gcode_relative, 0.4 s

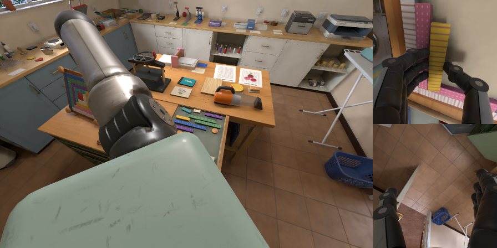R 389 -358 443, 0 0 -100, 0 100 0, 126, tips 0 -75 145, 23 74 147, 0 74 147, -23 74 147. L -55 647 48, -21 -23 -95, 61 72 -31, 21, tips 0 22 145, 23 -16 147, 0 -16 147, -23 -17 147. Base. Head 64 52. Camera 84 68 728, 27 55 -79, 90 -44 0

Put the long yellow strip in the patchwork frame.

T2 G91 G1 X2.0 Y-1.8 Z-14.2 A0.0 B0.0 C0.0 S6.0
